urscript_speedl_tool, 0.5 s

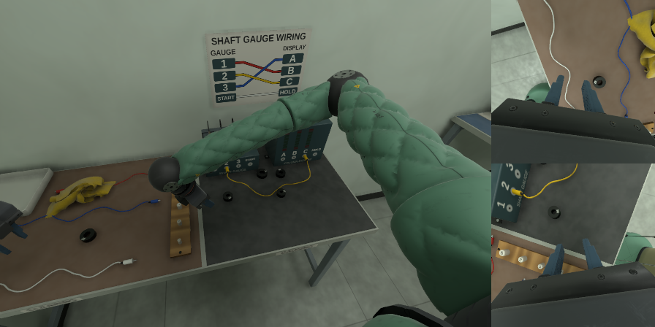R -126 583 422, 32 90 29, 68 -1 -74, 36. L -630 566 267, -13 99 3, 25 0 97, 35. Base. Camera 744, 0 70 71, 100 -1 0

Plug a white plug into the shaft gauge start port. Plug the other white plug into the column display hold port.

speedl(in_tool([-0.190, -0.047, -0.074, -0.16, -0.02, 0.35]), a=5) # right
rq_move(171) # right
speedl(in_tool([0.161, -0.117, 0.039, 0.04, 0.00, -0.35]), a=5) # left
rq_move(173) # left
set_base([0.000, 0.000, 0.000])
